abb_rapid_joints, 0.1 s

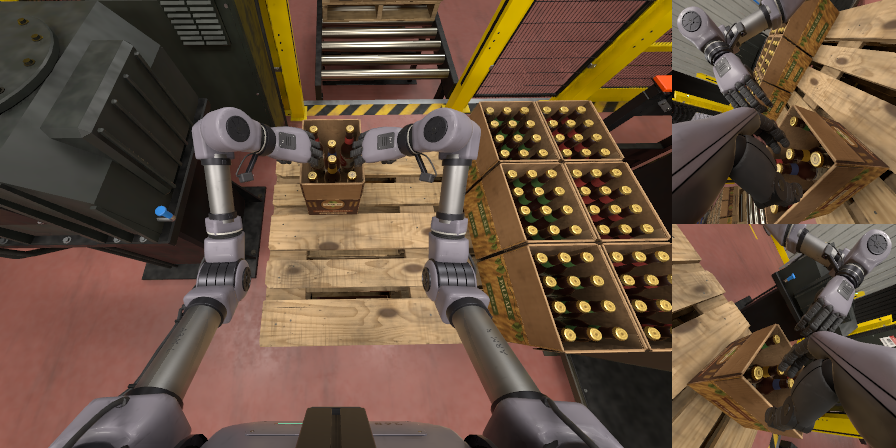R joints 39 4 85 -138 97 96, 601 -99 895, 43 0 -90, 0 100 0, 52, tips 15 13 124, 24 80 126, 5 81 125, -14 80 121, -35 81 110. L joints 39 4 86 -139 98 96, 599 97 896, 42 1 -91, -1 100 0, 52, tips 15 -14 124, 24 -80 126, 5 -81 126, -14 -80 122, -35 -81 109. Torso joints 319. Base. Head 0 69. Camera 216 0 1406, 36 0 -93, 0 -100 0
T_ROB_R: MoveAbsJ [39.3,4.4,85.3,-138.2,97.4,95.5], vmax, fine, tool0;
T_ROB_R: g_MoveTo 52.1;
T_ROB_R: Set_thumb [14.8,13.3,124.4];
T_ROB_R: Set_index [23.5,80.3,125.5];
T_ROB_R: Set_middle [5.0,80.6,125.5];
T_ROB_R: Set_ring [-13.8,80.4,121.5];
T_ROB_R: Set_little [-35.1,80.7,109.7];
T_ROB_L: MoveAbsJ [39.4,4.0,85.7,-139.0,98.0,95.9], vmax, fine, tool0;
T_ROB_L: g_MoveTo 51.5;
T_ROB_L: Set_thumb [14.5,-13.9,124.4];
T_ROB_L: Set_index [23.5,-80.4,125.6];
T_ROB_L: Set_middle [5.0,-80.5,125.8];
T_ROB_L: Set_ring [-13.8,-80.3,122.1];
T_ROB_L: Set_little [-35.1,-80.6,109.3];
Set_torso [319.2];
Set_base [0.0,0.0,0.0];
Set_head [0.0,68.7];

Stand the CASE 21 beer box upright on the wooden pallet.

T_ROB_R: MoveAbsJ [38.8,4.3,85.0,-138.3,96.8,95.1], vmax, fine, tool0;
T_ROB_R: g_MoveTo 52.3;
T_ROB_R: Set_thumb [14.8,12.6,124.5];
T_ROB_R: Set_index [23.5,79.5,125.7];
T_ROB_R: Set_middle [5.0,80.7,125.5];
T_ROB_R: Set_ring [-13.8,81.1,121.5];
T_ROB_R: Set_little [-35.3,80.8,109.7];
T_ROB_L: MoveAbsJ [38.9,4.0,85.5,-139.0,97.6,95.5], vmax, fine, tool0;
T_ROB_L: g_MoveTo 52.0;
T_ROB_L: Set_thumb [14.6,-13.7,124.4];
T_ROB_L: Set_index [23.6,-81.2,125.6];
T_ROB_L: Set_middle [5.0,-80.4,125.7];
T_ROB_L: Set_ring [-13.9,-80.5,122.1];
T_ROB_L: Set_little [-34.9,-80.5,109.3];
Set_torso [337.9];
Set_base [0.0,-0.1,0.0];
